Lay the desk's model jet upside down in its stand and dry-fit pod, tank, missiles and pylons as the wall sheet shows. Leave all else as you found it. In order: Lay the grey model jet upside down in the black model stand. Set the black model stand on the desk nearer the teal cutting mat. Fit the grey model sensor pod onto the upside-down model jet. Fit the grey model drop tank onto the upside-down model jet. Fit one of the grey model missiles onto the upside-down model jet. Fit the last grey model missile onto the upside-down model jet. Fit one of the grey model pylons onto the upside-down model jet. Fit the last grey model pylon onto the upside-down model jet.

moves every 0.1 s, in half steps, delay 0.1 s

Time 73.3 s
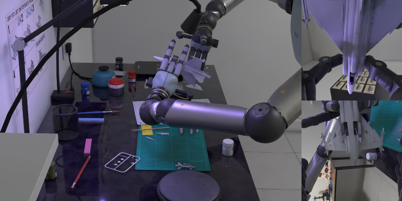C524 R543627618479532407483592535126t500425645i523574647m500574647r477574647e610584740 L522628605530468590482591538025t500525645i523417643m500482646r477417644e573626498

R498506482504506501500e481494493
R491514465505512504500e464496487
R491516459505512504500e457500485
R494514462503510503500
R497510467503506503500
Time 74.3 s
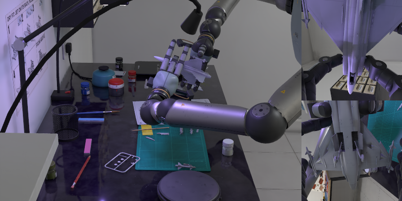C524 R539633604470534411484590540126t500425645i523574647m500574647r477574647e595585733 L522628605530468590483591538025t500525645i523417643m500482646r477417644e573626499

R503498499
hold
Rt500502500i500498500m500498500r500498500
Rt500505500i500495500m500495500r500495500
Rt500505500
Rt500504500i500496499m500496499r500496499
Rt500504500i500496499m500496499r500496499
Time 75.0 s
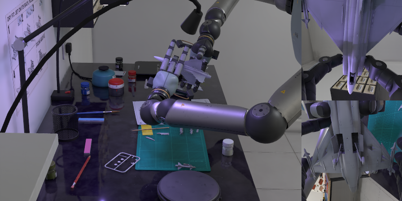C524 R539633604470534411484590540122t500430645i523569647m500569647r477569647e595585733 L522628605530468590483591538025t500525645i523417643m500482646r477417644e573626499

Rt500502500i500496500m500496500r500496500
Rt500498500i500495500m500495500r500501500
Ri500495500m500495500
Ri500499500m500495500
Rt500506501m500501500r500496500
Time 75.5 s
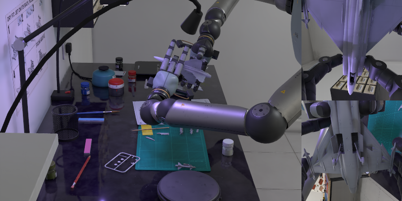C524 R539633604470534411484590540117t500428645i523563646m500563646r477569646e595585733 L522628605530468590483591538025t500525645i523417643m500482646r477417644e573626499

Rt500510503i500499501m500501501r500494502
Rt500511502i500496501m500499501r500494501
Rm500496501
Ri500495501m500494501r500494501 Lt500493498i500497498m500510497r500497498
Ri500495501 Lt500499500i500499500m500501500r500499500
Lt500501500m500499500
hold
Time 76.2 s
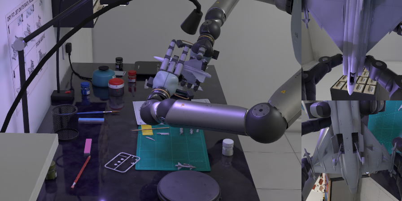C524 R539633604470534411484590540115t500431645i523564647m500563647r477566646e595585733 L522628605530468590483591538028t500526645i523417644m500481647r477417644e573626499

Lt500501500m500500499
Lt500501500m500499500
Lt500505500i500496497m500494500r500496497
Lt500510499i500489493m500489500r500489493
Lt500511500i500489493m500487500r500489493
Lt500511500i500489492m500488500r500489492
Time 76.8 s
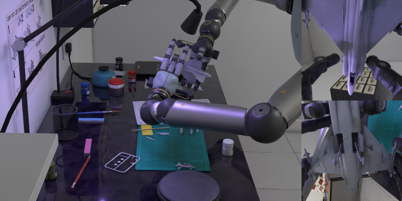C524 R539633604470534411484590540114t500431645i523564647m500563647r477566646e595585733 L522628605530468590483591538046t500534645i523408638m500470647r477408638e573626499

Li500493494m500491500r500493494
Lt500503500i500493494m500495500r500496497
Li500493494r500496497
hold
Lr500496496
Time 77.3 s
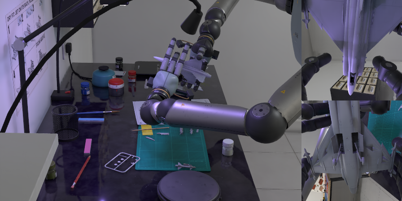C524 R539633604470534411484590540114t500431645i523564647m500563647r477566646e595585733 L522628605530468590483591538060t500540645i523399631m500462647r477401633e573626499

Lr500496496
hold
hold
L501500496
L501500492
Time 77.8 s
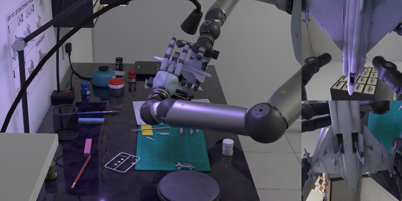C524 R539633604470534411484590540114t500431645i523564647m500563647r477566646e595585733 L522628605530468590483591538060t500540645i523398630m500462647r477398629e573626498

L498504482
L492508470
L484516454
L481522440
L482520447
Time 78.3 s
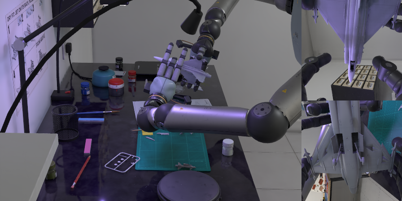C524 R539633604470534411484590540114t500431645i523564647m500563647r477566646e595585733 L519632595530468590483591538060t500540645i523398630m500462647r477398629e574625496

L492508474
hold
hold
hold
Lt500505501m500494501
Lt500514503m500483503
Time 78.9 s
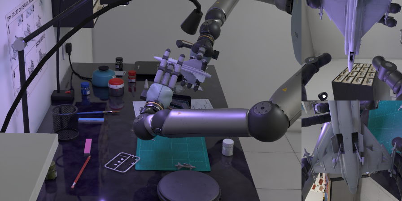C524 R539633604470534411484590540114t500431645i523564647m500563647r477566646e595585733 L517633592530468590483591538060t500540645i523398630m500462647r477398629e574624496

Lt500529502m500472502
Lt500528500m500471499
Lt500524497m500480497
Lt500512497
Lt500506498
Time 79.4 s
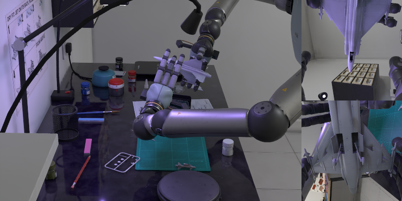C524 R539633604470534411484590540114t500431645i523564647m500563647r477566646e595585733 L517633592530468590483591538126t500572646i523398630m500428648r477398629e574624496

hold
R502500501501500498500 L503500499499500504500t500500499m500501500
R500504511511502493500 L503506499490496528500t500496500m500505500
R497508522523502489500 L501514496481492555500t500492500m500508500
R495510526528502486500 L500520494477492566500t500490500m500510500
